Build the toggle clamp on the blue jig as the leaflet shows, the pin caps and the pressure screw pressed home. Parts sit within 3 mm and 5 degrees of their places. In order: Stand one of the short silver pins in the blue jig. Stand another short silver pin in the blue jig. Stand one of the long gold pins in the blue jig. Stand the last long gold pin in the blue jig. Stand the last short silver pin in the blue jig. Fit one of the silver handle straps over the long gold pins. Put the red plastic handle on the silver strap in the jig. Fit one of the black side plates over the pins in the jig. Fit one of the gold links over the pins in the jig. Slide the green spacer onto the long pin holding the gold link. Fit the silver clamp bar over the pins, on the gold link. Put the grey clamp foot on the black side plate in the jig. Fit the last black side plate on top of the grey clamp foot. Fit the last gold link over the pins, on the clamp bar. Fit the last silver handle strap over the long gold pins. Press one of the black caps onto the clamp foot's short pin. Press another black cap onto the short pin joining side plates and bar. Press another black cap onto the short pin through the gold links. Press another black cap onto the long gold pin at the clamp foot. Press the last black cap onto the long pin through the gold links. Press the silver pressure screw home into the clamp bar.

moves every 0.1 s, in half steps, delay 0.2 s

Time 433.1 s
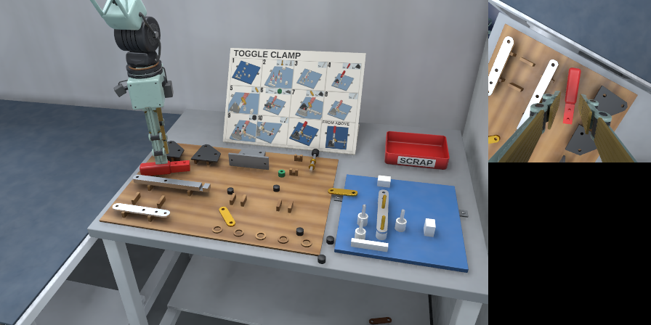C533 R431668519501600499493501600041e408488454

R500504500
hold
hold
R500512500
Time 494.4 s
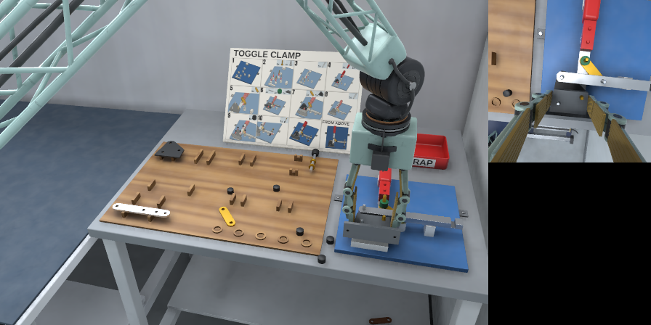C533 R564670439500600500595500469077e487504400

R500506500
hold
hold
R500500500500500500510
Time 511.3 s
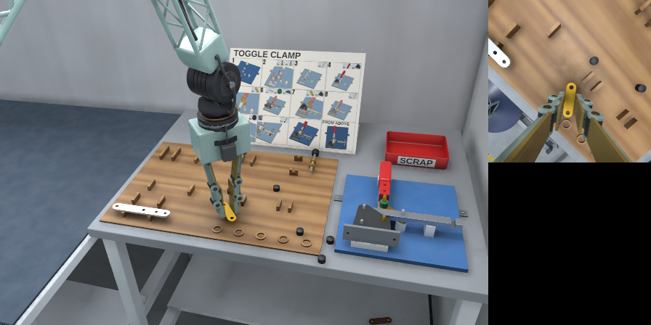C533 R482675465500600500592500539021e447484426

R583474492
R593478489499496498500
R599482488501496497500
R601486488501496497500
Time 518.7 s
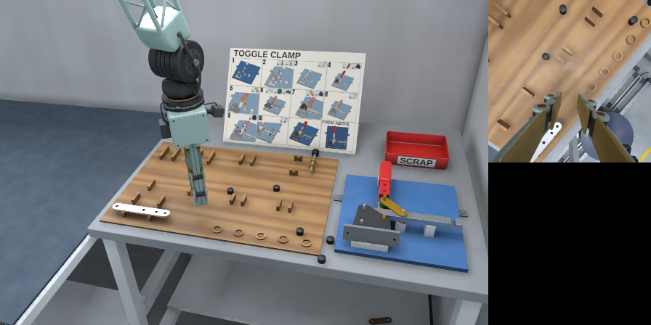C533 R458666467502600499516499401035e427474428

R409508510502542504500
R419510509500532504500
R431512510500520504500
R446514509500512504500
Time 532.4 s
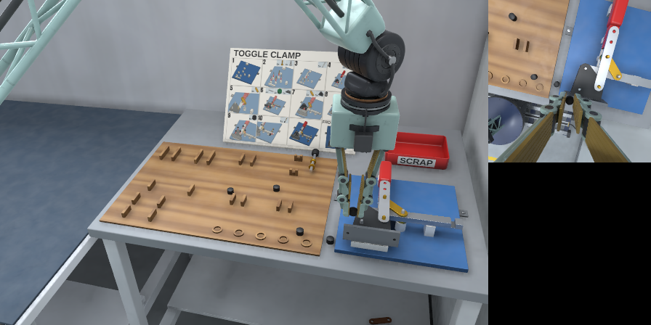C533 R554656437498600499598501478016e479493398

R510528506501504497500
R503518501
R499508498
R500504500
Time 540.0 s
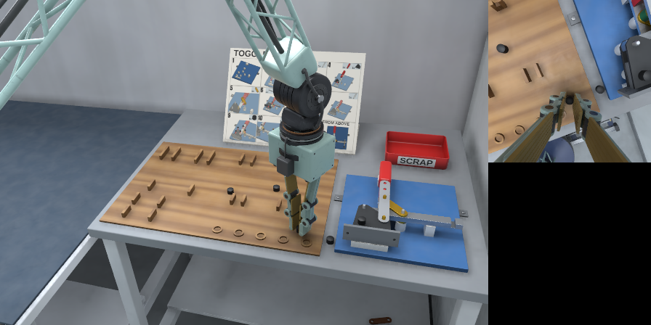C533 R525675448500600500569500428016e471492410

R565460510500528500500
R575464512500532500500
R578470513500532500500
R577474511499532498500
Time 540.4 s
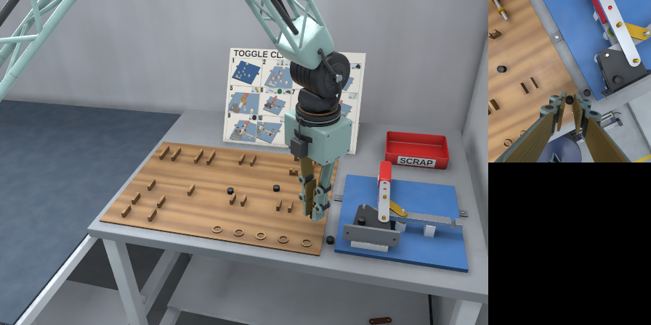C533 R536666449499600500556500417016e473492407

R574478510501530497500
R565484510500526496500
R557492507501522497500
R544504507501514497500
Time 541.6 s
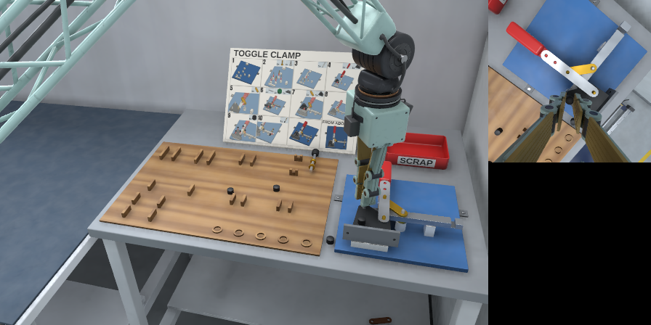C533 R562662452500600500524500403016e483503406

R500506500
R500508500
R500510500
R500512500
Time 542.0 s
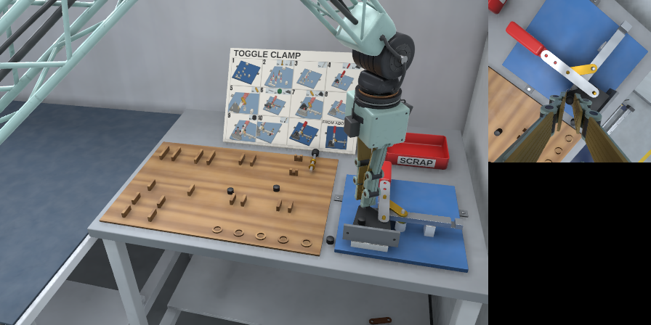C533 R562663453500600500524500403016e484503407

R500510500
R500510500
R498510501
R498512501
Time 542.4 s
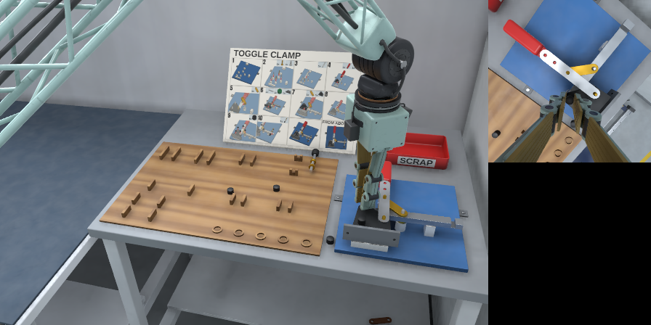C533 R562665453500600500524500403016e485505407

R500516500
R499520498500500500500
hold
R498520501
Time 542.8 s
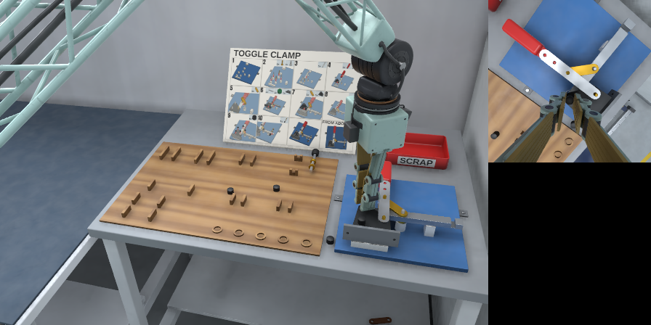C533 R562666453500600500524500403016e485505407

R498518501
R498514501
R500508500
R500506500
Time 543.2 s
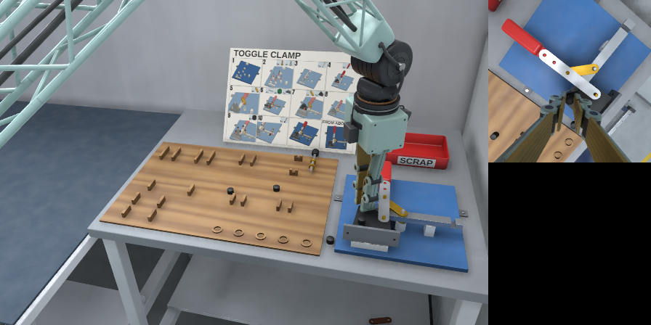C533 R562666453500600500524500403016e485505407

R498502501
R498498501
R500496500
R500496500
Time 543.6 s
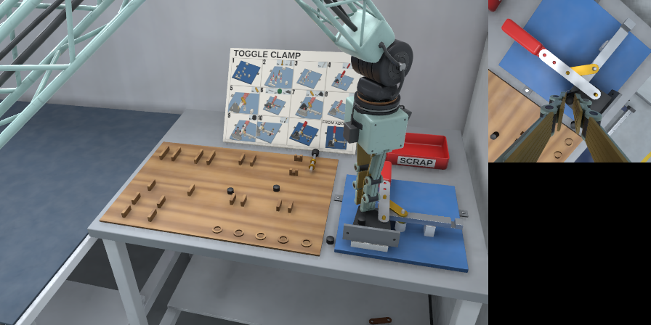C533 R562666453500600500524500403016e484505407

hold
hold
R500500500
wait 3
R500500500500500500510
hold
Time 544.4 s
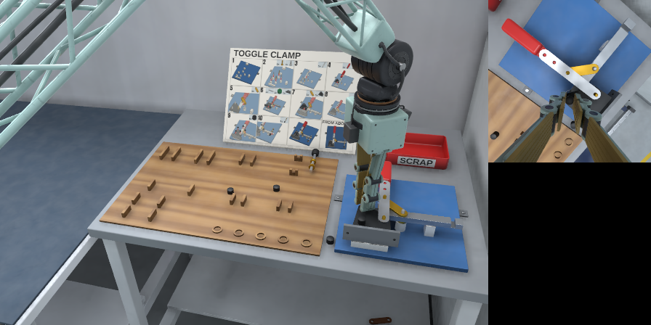C533 R562666453500600500524500403016e485505407

hold
hold
R500494500
R500482500
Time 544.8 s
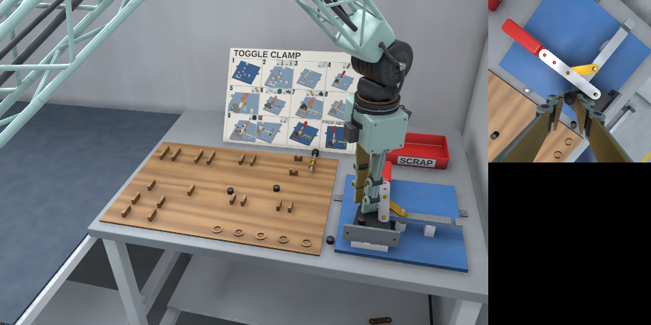C533 R562666453500600500524500403026e485505407

R495472503500500500503
R485474510
R470482521
R453492537
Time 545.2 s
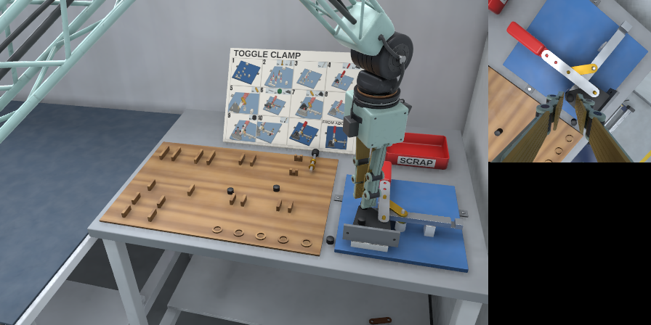C533 R561661454500600500524500403029e482502407

R440502546
R430510553
R424516558
R421518562
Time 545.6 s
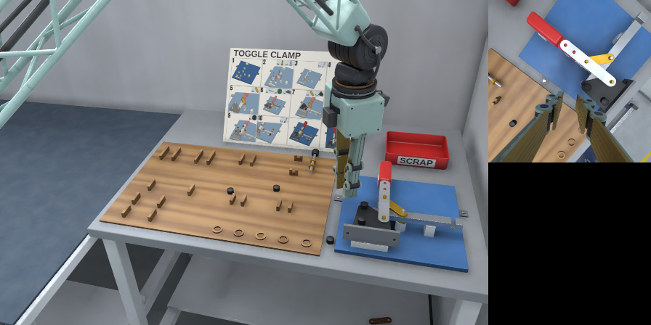C533 R548661463500600500524500403029e475498413

R423520561
R424520558
R428520556
R432520552
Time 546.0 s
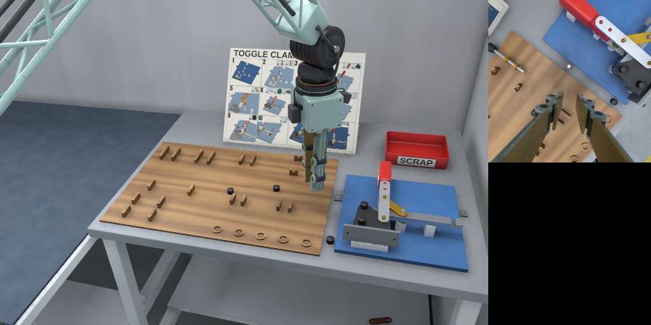C533 R531665477501600499524499403029e467498423

R440520546
R450520538
R459520530
R469520522
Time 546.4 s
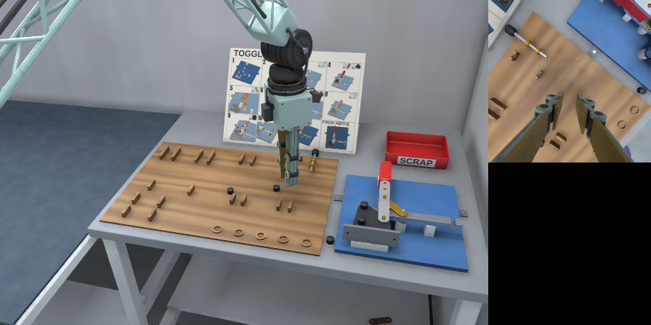C533 R518670487501600499524499403029e461499431

R479518517
R489514510
R496510504
hold
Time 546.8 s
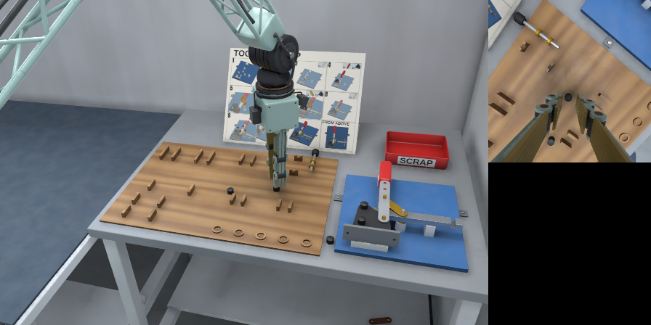C533 R513674491500600499524499403029e459501435

hold
hold
R497508499
R497516499
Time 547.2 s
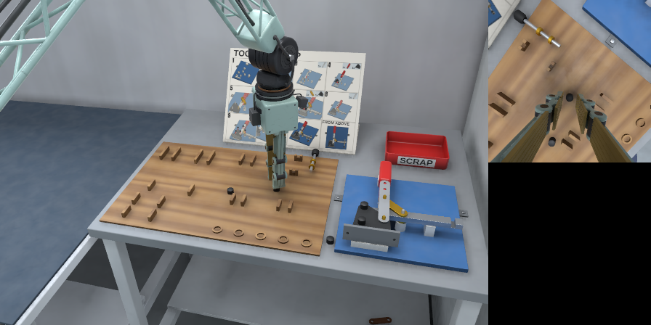C533 R513674492500600500524500403029e459501435

R500522500
R501520502
R501516502
R500510500
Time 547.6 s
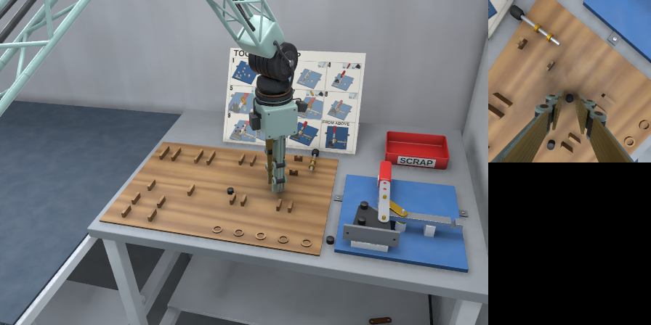C533 R513679491500600500524500403029e460504436

hold
hold
R500500500
R500500500500500500470
hold
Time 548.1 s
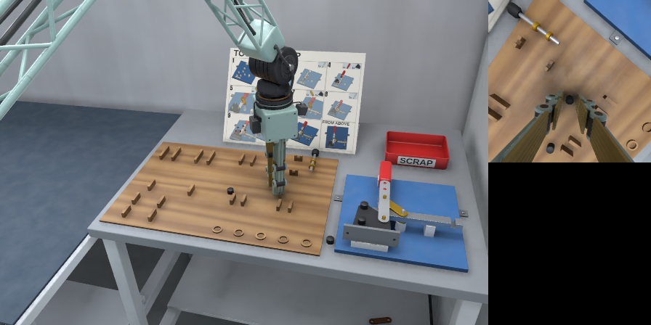C533 R513680492500600500524500403029e461504437

hold
hold
hold
hold
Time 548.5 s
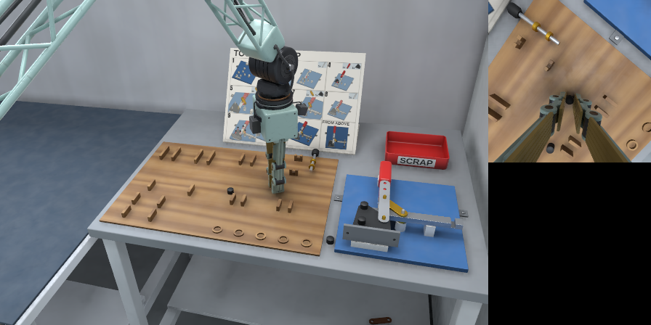C533 R513680492500600500524500403016e461504437

R500494500
R502480499
R507468496
R515462490
R530462483500502500500
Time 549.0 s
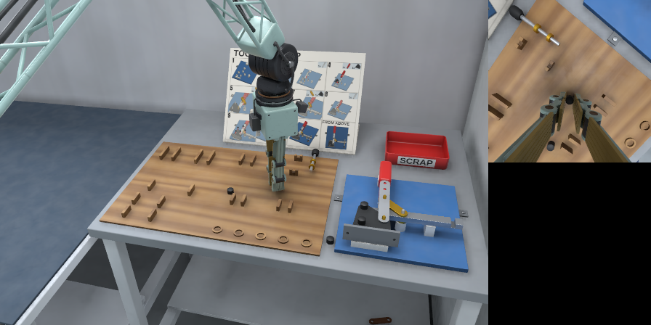C533 R513676491500600500524500403016e460502435

R543464474498504501500
R556470465498506501500
R568474457500508500500
R581476451500510500500
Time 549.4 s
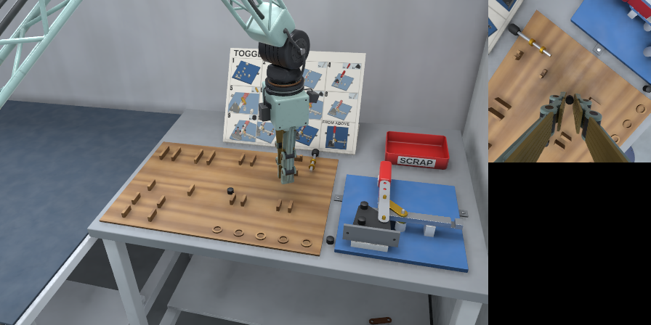C533 R522668486500600500522500402016e463499429

R583480447500510500500
R586484448499510498500
R585482446499510498500
R585484446499510498500
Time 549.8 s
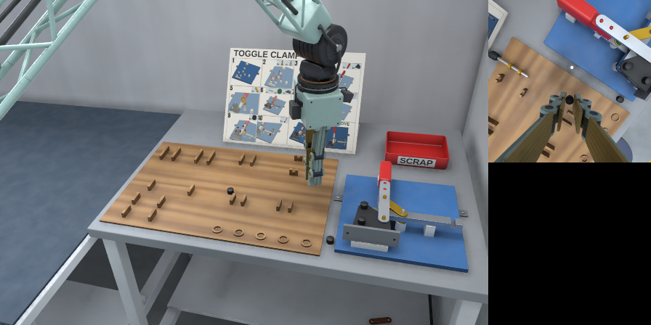C533 R540663474499600501514501401016e472500420

R585484446498510496500
R586484448498508496500
R584484449498508496500
R582488450499510498500
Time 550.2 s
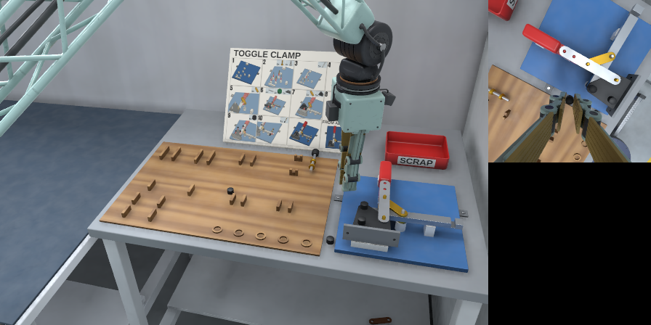C533 R559659462499600500507500400016e481503411

R575492454499510498500
R564500459499508498500
R555506466
R545514473500502496500
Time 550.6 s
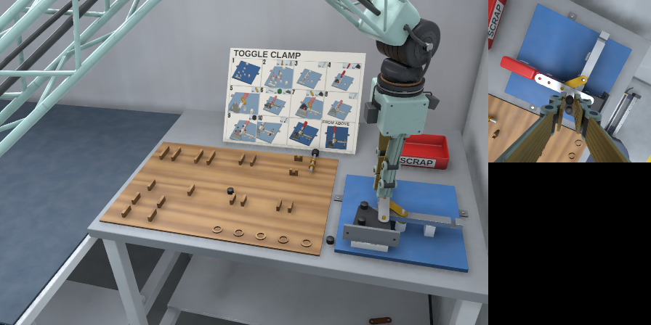C533 R575657451498600500500500400016e489509404

R530520480
R519520488500502496500
R509518496
R502512499
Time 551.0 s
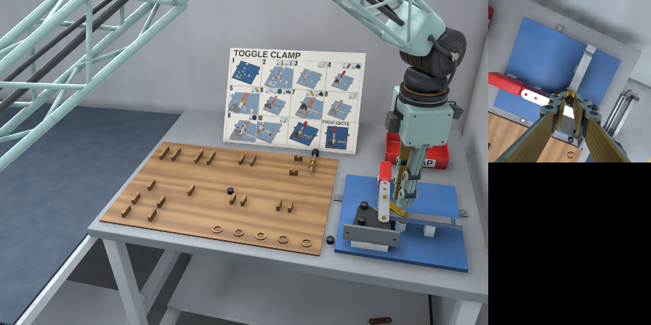C533 R583661447499600500499500400016e494514402

hold
hold
hold
hold
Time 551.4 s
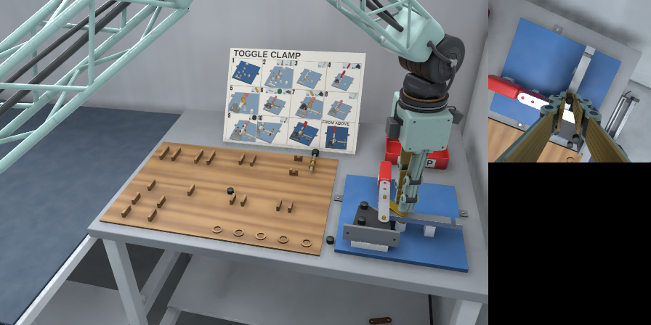C533 R583663447500600500498500400016e494514402

hold
R500504500
R500506500
R500508500
R500510500
R500510500
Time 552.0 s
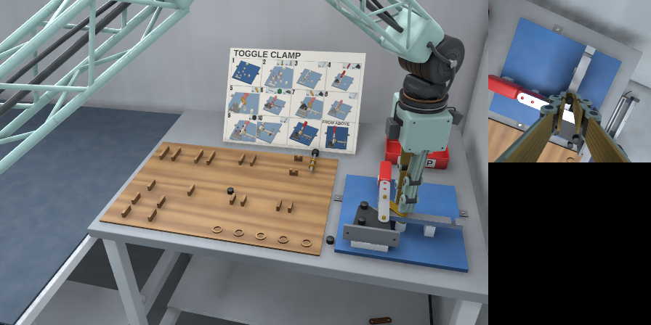C533 R583663447500600500499500400016e494515402

R500510500
R500508500
R500510500
R500512500
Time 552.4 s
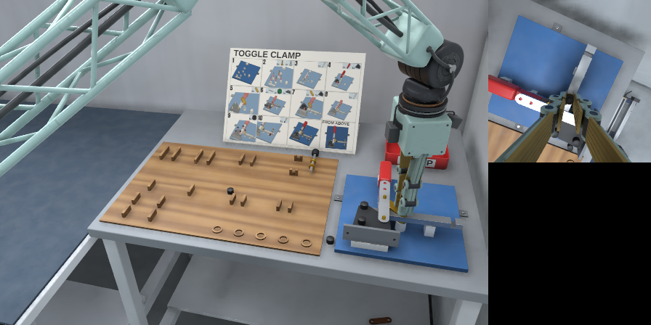C533 R583666446500600500499500400016e495516403

R500516500
R498520501
R498520501
hold
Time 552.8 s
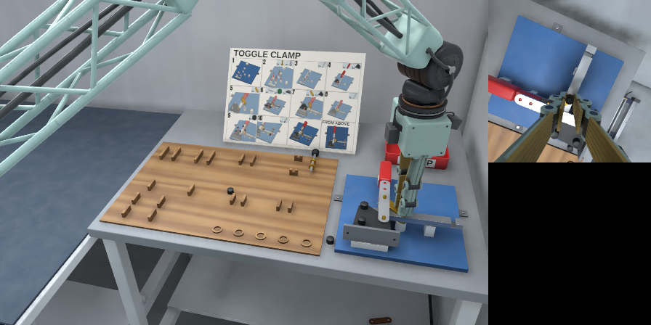C533 R583666447500600500498500400016e495516403

hold
R499514498
R499510498
R497506499
R498504501
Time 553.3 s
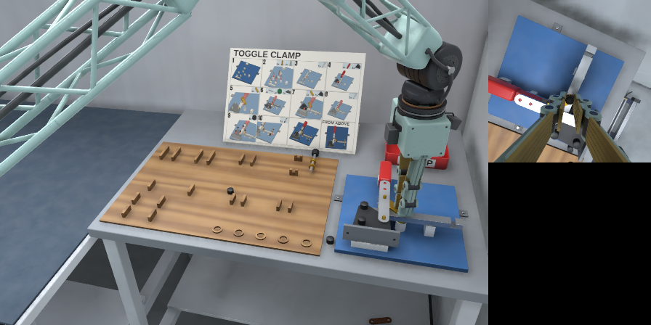C533 R583666447501600500499500400016e495516403

R498500501
R500498500
hold
hold
